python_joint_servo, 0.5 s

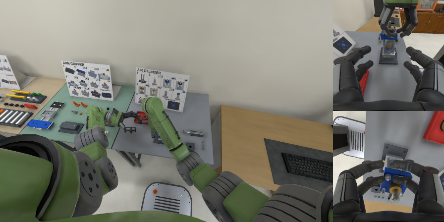R joints -42 23 8 85 112 157 140, 432 123 148, 0 -1 -100, 97 26 0, 14, tips 19 -15 131, 18 15 131, -18 16 131, -18 -16 131. L joints 39 16 44 9 134 -165 41, 461 259 160, 0 -97 -26, -100 0 0, 72, tips 18 44 147, 18 -44 147, -18 -43 147, -18 44 146. Torso joints 813. Base. Camera 106 14 830, 58 8 -81, 14 -99 0
right.servo_j([-0.741, 0.402, 0.144, 1.477, 1.956, 2.738, 2.440])
right.gripper.move(0.014)
right.move_thumb(0.019, -0.015, 0.131)
right.move_index(0.018, 0.015, 0.131)
right.move_middle(-0.018, 0.016, 0.131)
right.move_ring(-0.018, -0.016, 0.131)
left.servo_j([0.673, 0.287, 0.774, 0.150, 2.337, -2.873, 0.714])
left.gripper.move(0.072)
left.move_thumb(0.018, 0.044, 0.147)
left.move_index(0.018, -0.044, 0.147)
left.move_middle(-0.018, -0.043, 0.147)
left.move_ring(-0.018, 0.044, 0.146)
torso.move(0.813)
base.move(0.000, 0.000, 0.000)

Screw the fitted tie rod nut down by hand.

right.servo_j([-0.744, 0.291, 0.293, 1.447, 1.954, 2.741, 1.751])
left.servo_j([0.673, 0.287, 0.773, 0.150, 2.337, -2.873, 0.714])
left.move_middle(-0.018, -0.044, 0.147)
left.move_ring(-0.018, 0.044, 0.147)
